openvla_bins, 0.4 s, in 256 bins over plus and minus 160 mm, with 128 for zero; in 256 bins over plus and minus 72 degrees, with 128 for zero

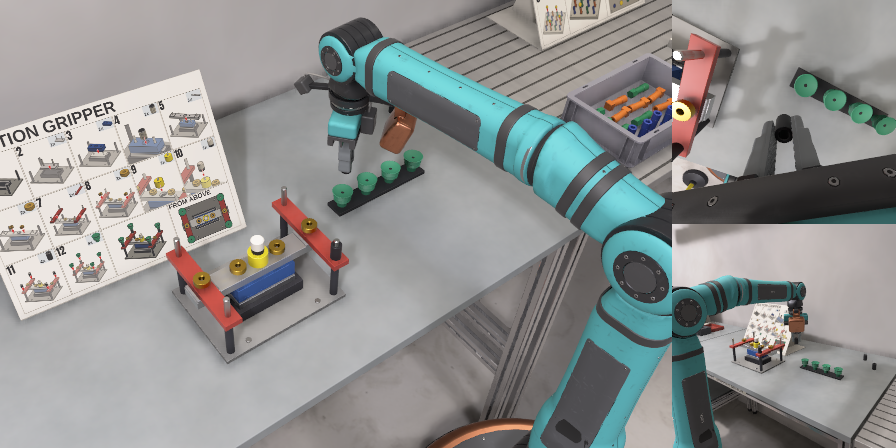R 18 -112 1332, -3 70 72, 23 -69 68, 18. Base. Camera 1031, 4 -70 -72

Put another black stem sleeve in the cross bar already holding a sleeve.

70 139 94 128 128 128 30 128 128 128
